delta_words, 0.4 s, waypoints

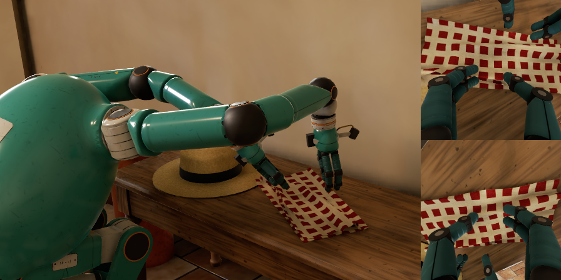R 241 713 1618, 6 100 3, 13 2 -99, 42, tips 0 -30 145, 12 29 147, -12 29 147. L 121 718 1650, 60 79 8, 25 -10 -96, 42, tips 0 30 146, 12 -29 146, -12 -29 147. Camera 1243, -3 34 94, 100 8 0

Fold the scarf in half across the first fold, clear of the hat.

R right 3 down 15 away 36 tipnear 2 ccw 6 tipleft 3 open 1t500500501i500500500m500500501 L right 7 down 12 near 30 tipaway 14 cw 22 tipright 7 open 1t500500500i500500500m500500500
